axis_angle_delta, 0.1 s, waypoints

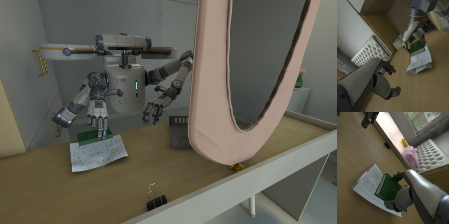R 414 -213 102, 8 -22 -97, 100 4 7, 67, tips 16 13 124, 24 95 126, 6 95 125, -10 42 56, -22 42 51. L 468 1 135, 20 -39 -90, -41 80 -44, 44, tips 15 -17 124, 23 -76 126, 7 -77 125, -10 -41 66, -22 -40 59. Camera 1089 -229 438, -83 43 -36, 45 89 2

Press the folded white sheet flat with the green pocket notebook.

right position: 0.1 0.0 0.0; rotation: 0.47 0.88 -0.06 0.6; gripper: 5.2; thumb: 0.1 2.2 -0.4; index: -0.1 -1.1 0.1; middle: 0.0 -1.2 -0.1; ring: 0.0 0.0 0.1; little: 0.1 -0.1 0.1
left position: 0.0 0.0 0.0; rotation: 0.23 0.11 0.97 0.5; gripper: 4.5; thumb: 0.0 0.0 0.0; ring: 0.0 0.0 0.0; little: 0.1 0.0 -0.1
